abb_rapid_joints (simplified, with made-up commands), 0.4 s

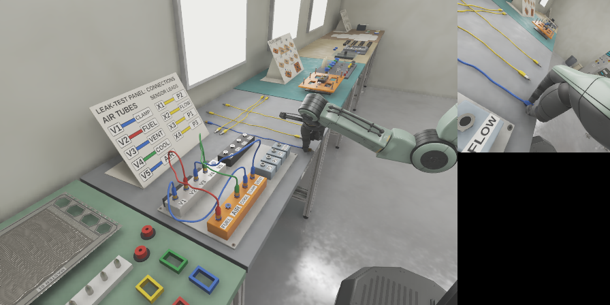R joints -5 14 94 -42 -105 81, 576 -94 870, 1 -6 -100, 3 -100 6, 0, tips 20 39 149, 22 65 150, 8 53 80, -13 50 70. Torso joints 692. Base. Camera 373 808 1410, 45 -70 -55, -85 -53 -2
MoveAbsJ [-5.1,14.1,94.1,-42.3,-105.4,80.6], v10, fine, tool0;
g_MoveTo 0.3;
Set_thumb [19.7,39.4,148.6];
Set_index [22.0,64.7,150.4];
Set_middle [7.8,52.8,80.0];
Set_ring [-13.4,50.0,70.5];
Set_torso [692.3];
Set_base [0.0,0.0,0.0];

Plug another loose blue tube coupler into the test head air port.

MoveAbsJ [-5.4,4.3,103.3,-42.7,-106.0,81.2], v200, fine, tool0;
g_MoveTo 0.0;
Set_thumb [19.4,45.7,147.0];
Set_index [22.8,59.2,148.6];
Set_middle [7.8,52.8,79.9];
Set_ring [-13.4,50.0,70.4];
Set_base [0.1,0.0,0.0];
